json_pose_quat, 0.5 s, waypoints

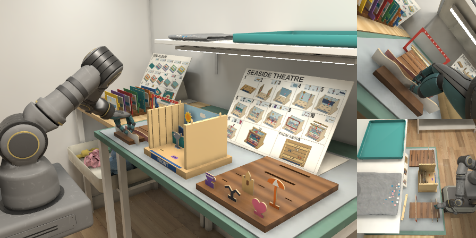R 468 296 41, 24 0 -97, 97 0 24, 0, tips 13 37 103, 18 47 105, 3 48 105. Base. Camera -33 -779 445, 55 78 -29, 81 -58 -2
{"arm": {"position": [0.468, 0.296, 0.041], "rotation": [0.085, 0.701, 0.703, 0.084], "gripper": 0.000, "thumb": [0.013, 0.037, 0.103], "index": [0.018, 0.047, 0.105], "middle": [0.003, 0.048, 0.105]}, "base": [0.000, 0.000, 0.000]}

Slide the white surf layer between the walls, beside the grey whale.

{"arm": {"position": [0.444, 0.221, 0.159], "rotation": [0.084, 0.697, 0.707, 0.082], "thumb": [0.014, 0.048, 0.098], "index": [0.017, 0.039, 0.102], "middle": [0.003, 0.044, 0.103]}}
